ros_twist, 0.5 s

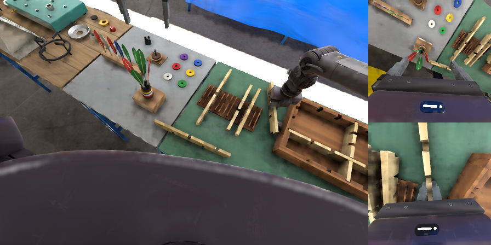R 556 -337 21, 0 0 -100, 1 -100 0, 12. L 564 196 365, 0 0 -100, 0 -100 0, 110. Base. Camera 118 9 659, 42 7 -91, 17 -99 0

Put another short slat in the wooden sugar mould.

right_twist: {linear: {x: -0.004, y: -0.002, z: 0.115}, angular: {x: 0.00, y: 0.00, z: 0.00}}
right_gripper: {position: 0.000}
left_twist: {linear: {x: 0.001, y: 0.000, z: 0.000}, angular: {x: 0.00, y: 0.00, z: 0.00}}
left_gripper: {position: 0.110}
cmd_vel: {linear: {x: 0.000, y: 0.000}, angular: {z: 0.000}}
